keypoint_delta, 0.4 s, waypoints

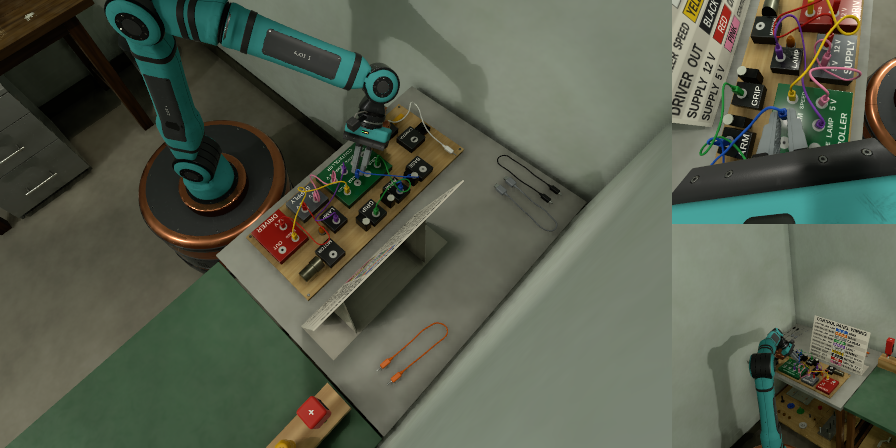R -6 939 604, -25 78 -58, -92 0 40, 11. Camera 1019, -6 90 43, 100 7 0

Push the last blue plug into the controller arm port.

R500506501490499504510499495
